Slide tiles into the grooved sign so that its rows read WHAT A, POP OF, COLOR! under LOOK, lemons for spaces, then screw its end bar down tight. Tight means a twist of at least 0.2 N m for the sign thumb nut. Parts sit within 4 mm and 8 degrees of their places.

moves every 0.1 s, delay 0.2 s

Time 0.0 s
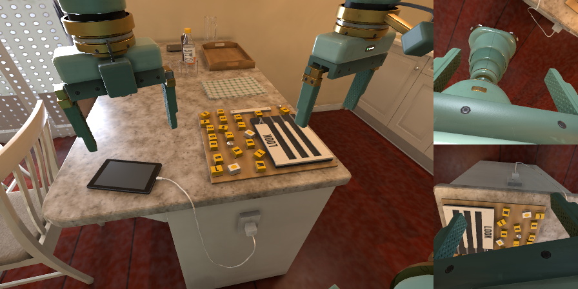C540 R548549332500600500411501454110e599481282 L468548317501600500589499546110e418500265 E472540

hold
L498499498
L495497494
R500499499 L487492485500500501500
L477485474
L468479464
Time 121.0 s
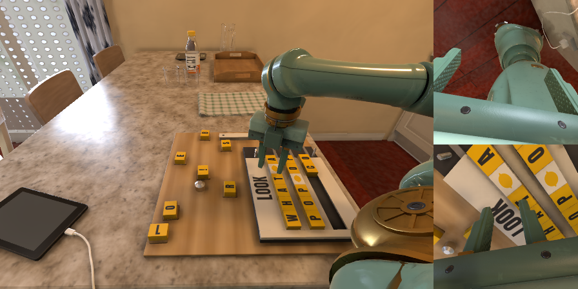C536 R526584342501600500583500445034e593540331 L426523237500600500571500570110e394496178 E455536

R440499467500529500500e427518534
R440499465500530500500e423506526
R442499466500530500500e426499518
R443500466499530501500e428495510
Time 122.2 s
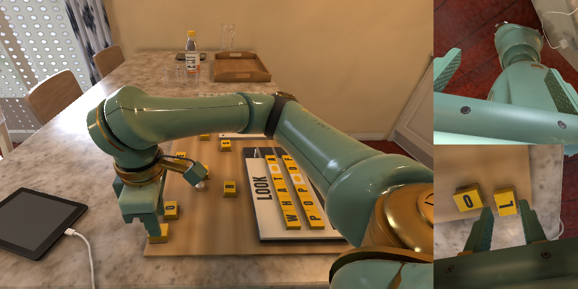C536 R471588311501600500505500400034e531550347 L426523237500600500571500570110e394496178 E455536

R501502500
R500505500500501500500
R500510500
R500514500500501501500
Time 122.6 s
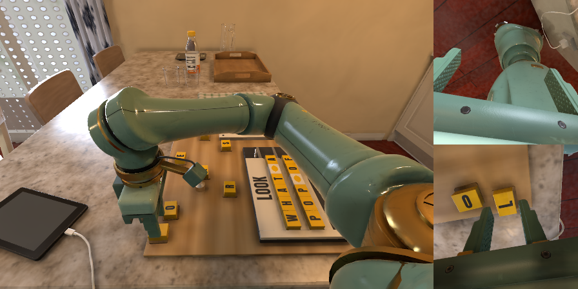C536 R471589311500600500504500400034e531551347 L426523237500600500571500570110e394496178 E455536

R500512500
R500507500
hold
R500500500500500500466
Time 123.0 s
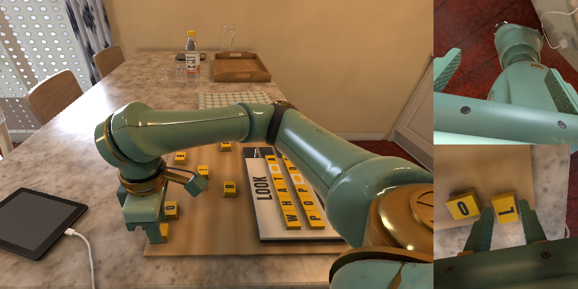C536 R471594311500600500503500400034e532555347 L426523237500600500571500570110e394496178 E455536

hold
hold
hold
R501499500
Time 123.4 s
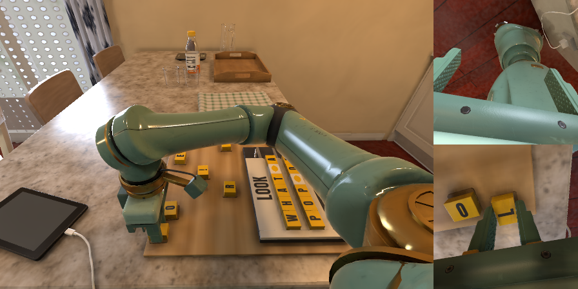C536 R471594311500600500503500400026e532555347 L426523237500600500571500570110e394496178 E455536

R501494500
R502488500
R506477504500497500500
R513469509500493500500e512480504
R524474516500488499500e526487504
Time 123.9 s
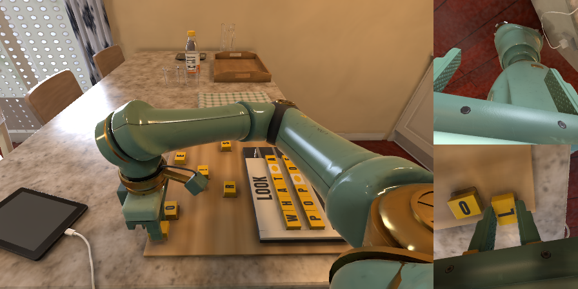C536 R471592311499600500503500400026e532553347 L426523237500600500571500570110e394496178 E455536

R535485524500483499500e541494502
R545493532500478500500e559496499
R552498537501474500500
R555501539501473499500
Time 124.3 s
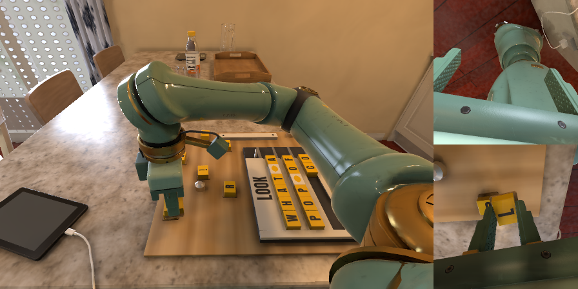C536 R483581320499600499525500403026e551547348 L426523237500600500571500570110e394497178 E455536

R555501539501473499500
R556501540501472499500
R556501540501472499500
R556500540501472499500
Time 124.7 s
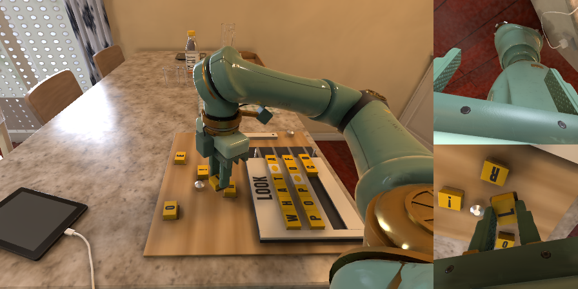C536 R507581337499600499561500421026e580546340 L426523237500600500571500570110e394496178 E455536

R556500540501472499500
R555500540501473500500
R554500540501473500500
R552501538501473500500
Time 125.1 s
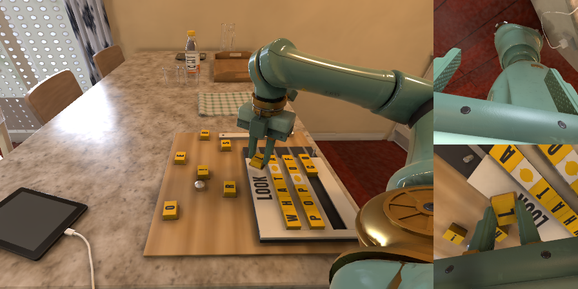C536 R531581354500600499588500453026e599535325 L426523237500600500571500570110e394496178 E455536

R548503535501475500500
R539509528501481500500
R529514521501486499500
R516512512501491499500
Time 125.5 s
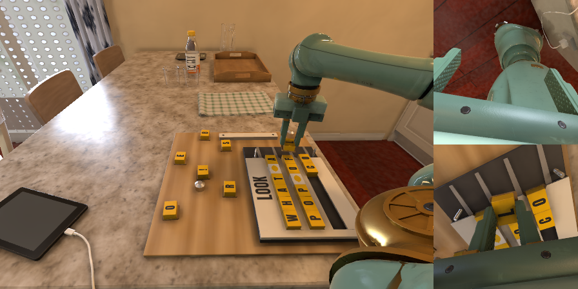C536 R551582369499600499599501486026e604531319 L426523237500600500571500570110e394496178 E455536

R507508506
R502504502500499500500
R501502500500499500500
hold
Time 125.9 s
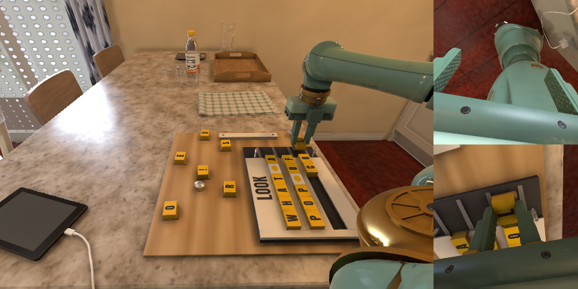C536 R560587375500600500600500500026e605531318 L426523237500600500571500570110e394496178 E455536

hold
R499501500499500500500
R499503501497500500500
R500506502496500500500
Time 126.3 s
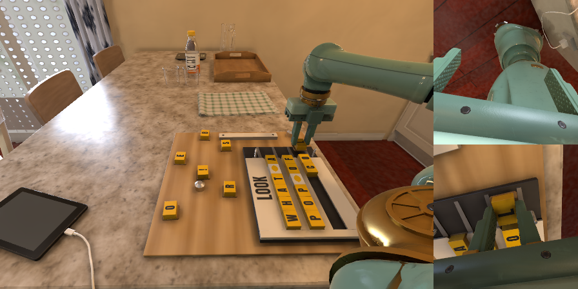C536 R560587375500600500600500501026e605531319 L426523237500600500571500570110e394496178 E455536

R500509503495500500500
R499507502
R500504500
R500503497502500500500
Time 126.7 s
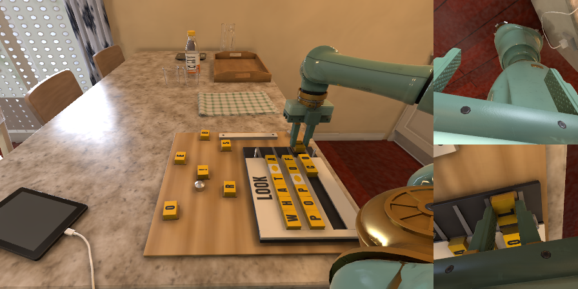C536 R560590376500600493600500501026e602533322 L426523237500600500571500570110e394496178 E455536

R500504494503500500500
R500504489503500500500
R501504484503500500500
R501504479
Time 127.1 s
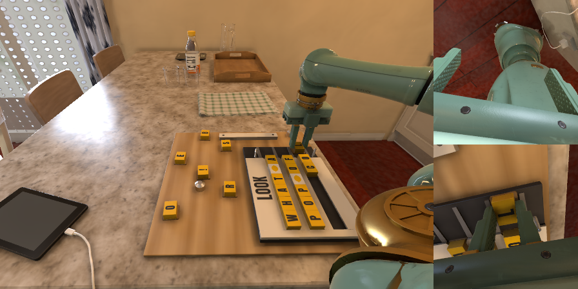C536 R559591375500600497600500501026e604531319 L426523237500600500571500570110e394496178 E455536

R501504476
R501503477
R500502479
R500501484500500500500
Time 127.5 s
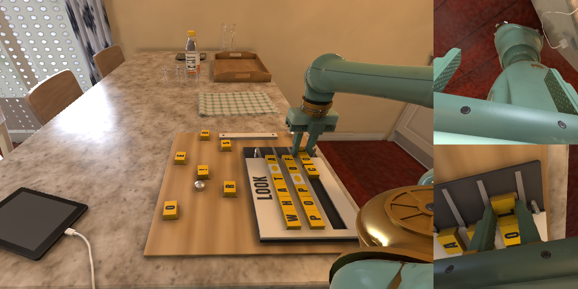C536 R560591367500600500600500501026e608528313 L426523237500600500571500570110e394496178 E455536

R501501490
hold
hold
hold
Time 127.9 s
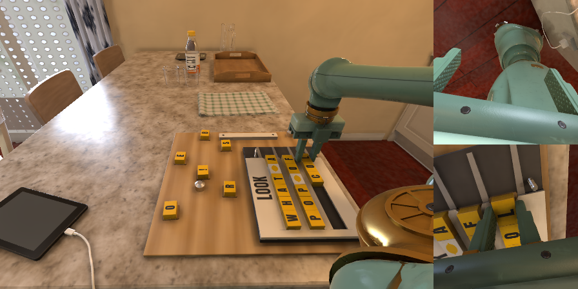C536 R560591361500600501600500501026e610526310 L426523237500600500571500570110e394496178 E455536

hold
R500500500
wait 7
R500500500500500500515
R500500500500500500508
hold
hold
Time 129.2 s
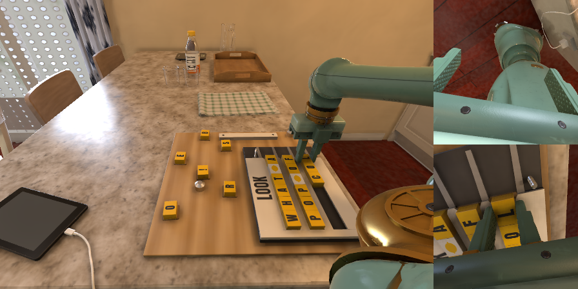C536 R560591361500600500600500501030e610526310 L426523237500600500571500570110e394496178 E455536

R500498499
R500493499
R498488498
R492483496
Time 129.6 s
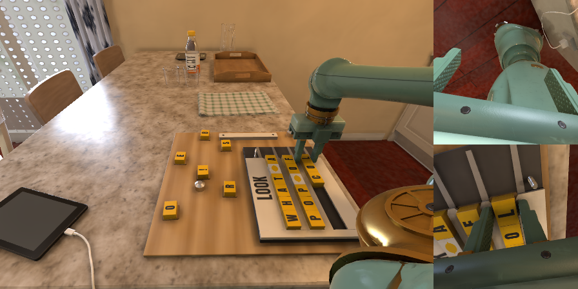C536 R560591361500600500600500501034e610526310 L426523237500600500571500570110e394496178 E455536

R484482492
R471490486499499500500
R459497481
R450500477500499500500
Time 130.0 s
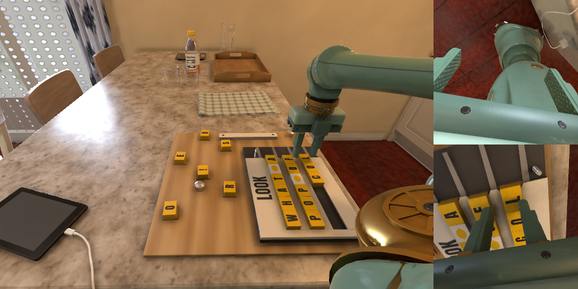C536 R556584359500600500600500501034e609525310 L426523237500600500571500570110e394496178 E455536

R445499475500498500500
R442499474
R443500474500499501500
R443500474500498501500e445549541
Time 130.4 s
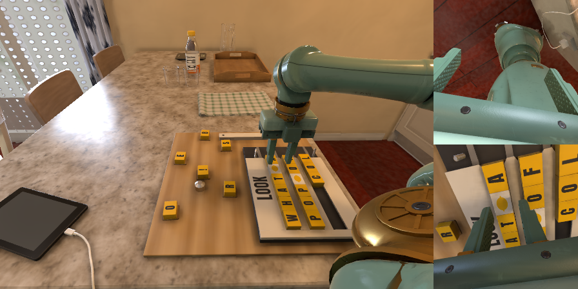C536 R531583348501600500600499503034e597535327 L426523237500600500571500570110e394496178 E455536

R441500475e436537537
R441499475500499500500e433519530
R443499474500499500500e436505523
R444499473500498500500e437496517
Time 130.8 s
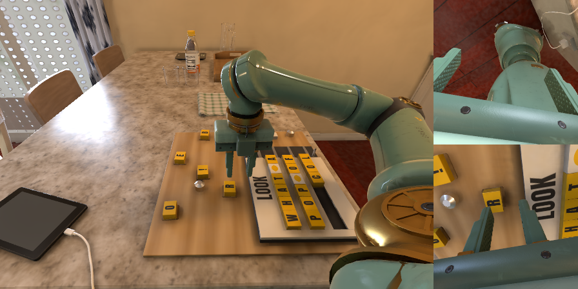C536 R506583337500600500600500505034e571551343 L426523237500600500571500570110e394496178 E455536

R447502475
R456506480
R467510485499500501500
R482510492
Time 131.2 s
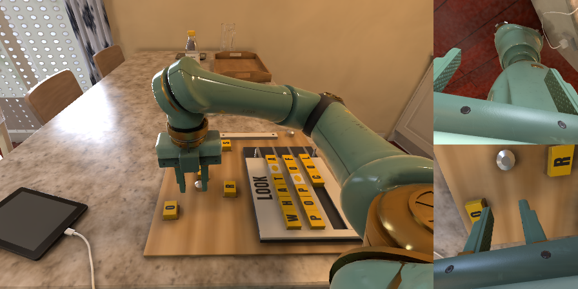C536 R482584327501600501600499508034e545550348 L426523237500600500571500570110e394496178 E455536

R492507496
R498503499500500501500
R500501500
hold
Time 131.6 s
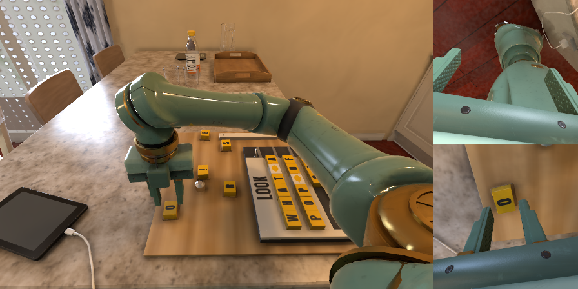C536 R474588323500600500600500508034e539553348 L426523237500600500571500570110e394496178 E455536

hold
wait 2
R500502501
R500505502
R500510501
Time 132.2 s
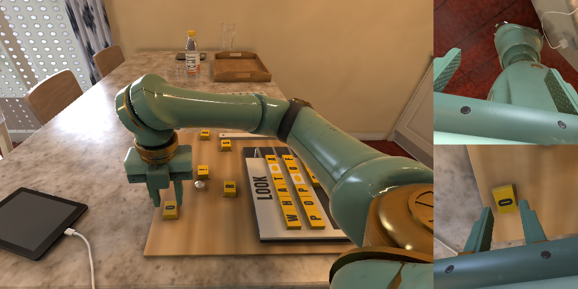C536 R474588323500600500600500508034e539553348 L426523237500600500571500570110e394496178 E455536

R500513501
R500511501
R500507500
hold
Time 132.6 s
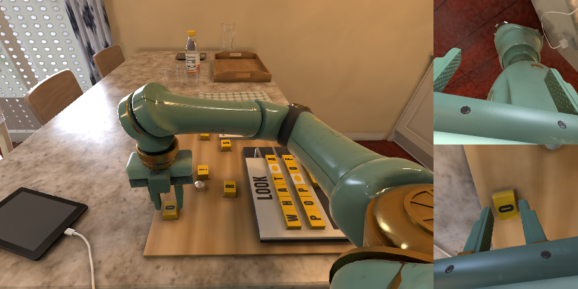C536 R474592324500600500600500508034e540556347 L426523237500600500571500570110e394496178 E455536

R500500500500500500466
hold
hold
hold
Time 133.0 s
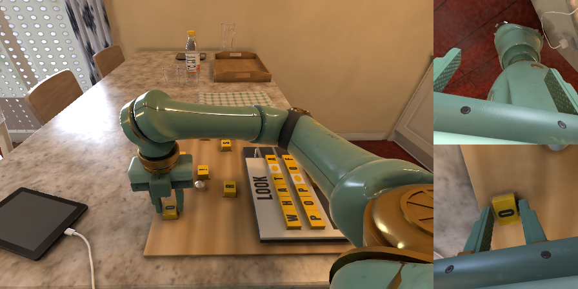C536 R474594324500600500600500508026e540558347 L426523237500600500571500570110e394496178 E455536

hold
R502494501
R506488503
R515477508500501500500
R526469514
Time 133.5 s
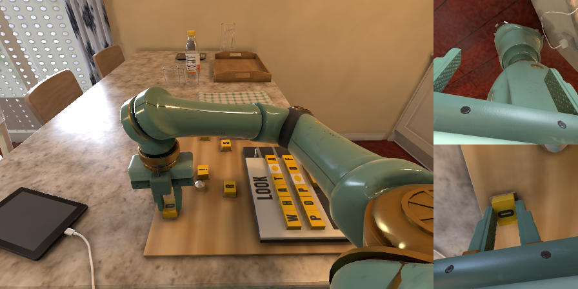C536 R475591325500600500600500508026e541556347 L426523237500600500571500570110e394496178 E455536

R538474521500501500500
R547484528e552491494
R553493532500501499500e558497488
R556499533500502499500
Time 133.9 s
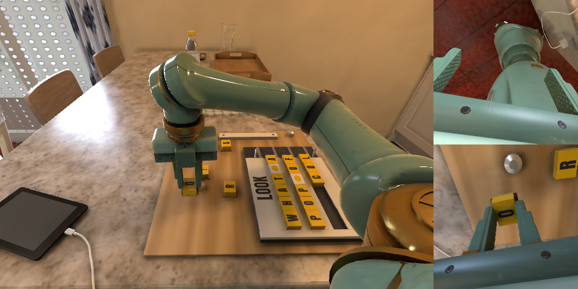C536 R488582332499600500600501507026e552549348 L426523237500600500571500570110e394496178 E455536

R556500532
R556500532500501499500
R556500533500501499500
R556500533500502500500
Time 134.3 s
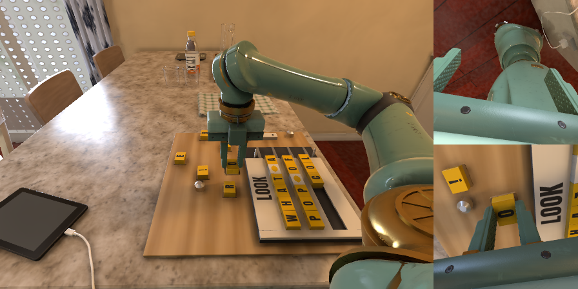C536 R511581347499600500600501505026e578546341 L426523237500600500571500570110e394496178 E455536

R555500533
R554500532501501500500e527481473
R553501532
R550503530501501499500
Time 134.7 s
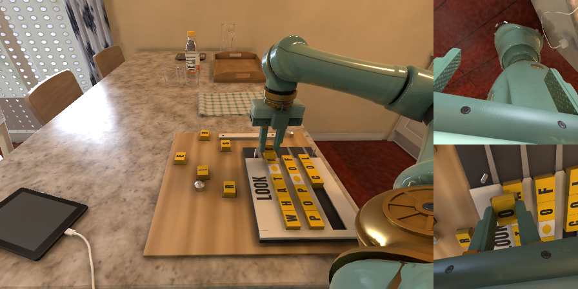C536 R536581361499600499600501503026e597536327 L426523237500600500571500570110e394496178 E455536

R540509524500501499500
R529513518
R518512511
R508508505501501500500
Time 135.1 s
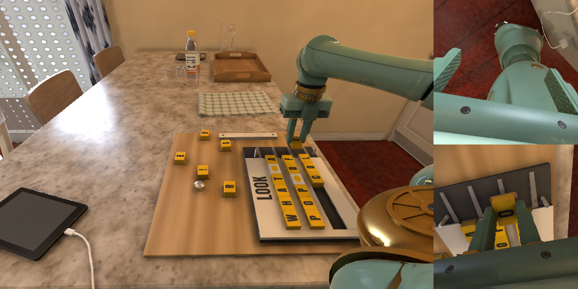C536 R557585374500600499600500501026e604532319 L426523237500600500571500570110e394496178 E455536

R502503501
hold
hold
hold
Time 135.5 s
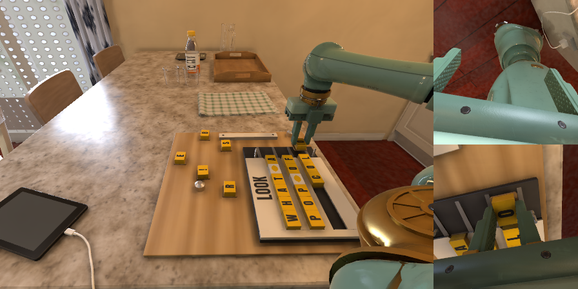C536 R560587375500600500600500500026e605531318 L426523237500600500571500570110e394496178 E455536

hold
R500502500499500500500
R500504502497500500500
R500507503495500500500
R499509503495500500500
R499508502
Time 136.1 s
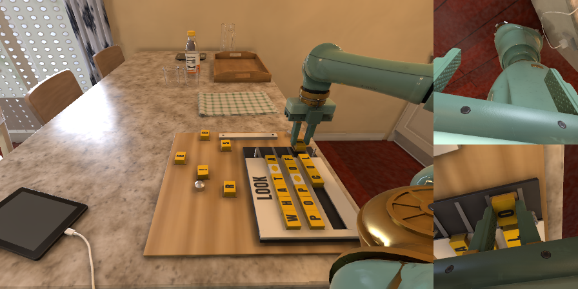C536 R560588376500600497600500500026e603533320 L426523237500600500571500570110e394496178 E455536

R500504500
R500503497502499500500
R500504494503500500500
R500504489503500500500
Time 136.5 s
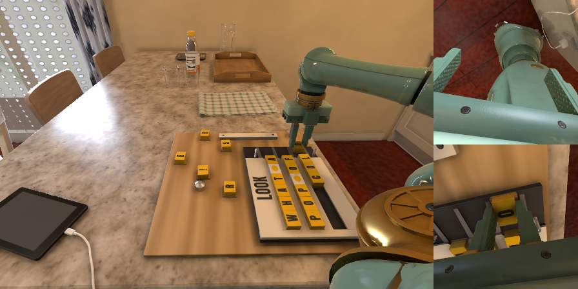C536 R559590377500600495600500500026e603533321 L426523237500600500571500570110e394496178 E455536

R501504484503500500500
R501504479
R501503476
R501502477
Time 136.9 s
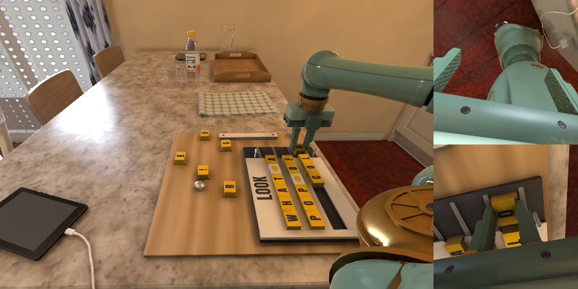C536 R559591373500600500600500501026e606531317 L426523237500600500571500570110e394496178 E455536

R500501479e507497488
R500501484
R500501491
R500501496
